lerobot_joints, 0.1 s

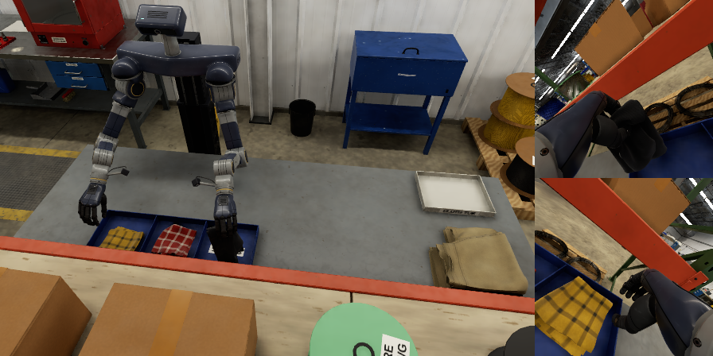R joints 32 44 -55 89 10 -65 31, 642 -165 134, 31 0 -95, 95 0 31, 40, tips 15 19 125, 21 74 126, 4 74 126, -13 75 122, -27 77 110. L joints 25 40 -17 82 6 -58 7, 683 335 181, 43 9 -90, -88 -19 -44, 5, tips 16 -41 122, 21 -61 125, 4 -60 125, -13 -56 121, -28 -57 109. Torso joints 590. Base. Camera 1393 618 1183, -71 -12 -70, -15 99 -2
{"right_j1.pos": 31.8, "right_j2.pos": 44.0, "right_j3.pos": -54.9, "right_j4.pos": 89.1, "right_j5.pos": 10.4, "right_j6.pos": -64.6, "right_j7.pos": 31.4, "right_grip.pos": 42, "right_thumb_x.pos": 15.0, "right_thumb_y.pos": 19.4, "right_thumb_z.pos": 124.8, "right_index_x.pos": 20.9, "right_index_y.pos": 74.2, "right_index_z.pos": 125.6, "right_middle_x.pos": 3.8, "right_middle_y.pos": 74.3, "right_middle_z.pos": 125.7, "right_ring_x.pos": -12.7, "right_ring_y.pos": 75.2, "right_ring_z.pos": 122.1, "right_little_x.pos": -27.5, "right_little_y.pos": 76.9, "right_little_z.pos": 109.6, "left_j1.pos": 25.0, "left_j2.pos": 40.3, "left_j3.pos": -17.1, "left_j4.pos": 82.1, "left_j5.pos": 5.6, "left_j6.pos": -57.6, "left_j7.pos": 7.1, "left_grip.pos": 5, "left_thumb_x.pos": 15.9, "left_thumb_y.pos": -40.7, "left_thumb_z.pos": 122.2, "left_index_x.pos": 20.7, "left_index_y.pos": -61.3, "left_index_z.pos": 125.3, "left_middle_x.pos": 4.3, "left_middle_y.pos": -59.9, "left_middle_z.pos": 125.4, "left_ring_x.pos": -13.0, "left_ring_y.pos": -55.7, "left_ring_z.pos": 121.5, "left_little_x.pos": -27.9, "left_little_y.pos": -56.8, "left_little_z.pos": 109.3, "t1.pos": 590.4, "forward.pos": 0.0, "left.pos": 0.0, "turn_left.pos": 0.0}

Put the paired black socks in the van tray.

{"right_j1.pos": 31.9, "right_j2.pos": 44.0, "right_j3.pos": -54.9, "right_j4.pos": 89.1, "right_j5.pos": 10.4, "right_j6.pos": -64.7, "right_j7.pos": 31.4, "right_grip.pos": 42, "right_thumb_x.pos": 15.1, "right_thumb_y.pos": 19.1, "right_thumb_z.pos": 124.8, "right_index_x.pos": 20.9, "right_index_y.pos": 74.3, "right_index_z.pos": 125.6, "right_middle_x.pos": 3.9, "right_middle_y.pos": 74.3, "right_middle_z.pos": 125.6, "right_ring_x.pos": -12.6, "right_ring_y.pos": 75.2, "right_ring_z.pos": 122.1, "right_little_x.pos": -27.5, "right_little_y.pos": 77.1, "right_little_z.pos": 109.6, "left_j1.pos": 24.9, "left_j2.pos": 37.6, "left_j3.pos": -17.3, "left_j4.pos": 81.4, "left_j5.pos": 4.3, "left_j6.pos": -53.6, "left_j7.pos": 7.4, "left_grip.pos": 0, "left_thumb_x.pos": 17.6, "left_thumb_y.pos": -55.4, "left_thumb_z.pos": 116.3, "left_index_x.pos": 20.4, "left_index_y.pos": -49.0, "left_index_z.pos": 121.0, "left_middle_x.pos": 4.6, "left_middle_y.pos": -54.7, "left_middle_z.pos": 123.1, "left_ring_x.pos": -13.0, "left_ring_y.pos": -55.2, "left_ring_z.pos": 121.2, "left_little_x.pos": -27.8, "left_little_y.pos": -57.5, "left_little_z.pos": 109.3, "t1.pos": 590.4, "forward.pos": 0.1, "left.pos": 0.0, "turn_left.pos": 0.0}
